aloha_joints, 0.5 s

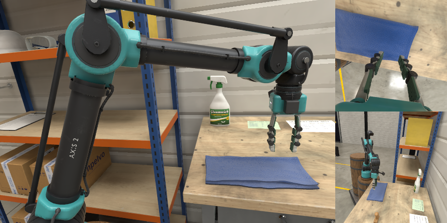R joints 15 23 101 0 90 -62, 850 -209 1014, -1 0 -100, 73 -68 -1, 47. Camera 281 -532 1333, 46 84 -30, 86 -50 -9
[0.257, 0.405, 1.771, -0.002, 1.579, -1.074, 0.40]

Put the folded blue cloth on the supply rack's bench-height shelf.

[0.251, 0.436, 1.753, 0.002, 1.571, -1.068, 0.40]
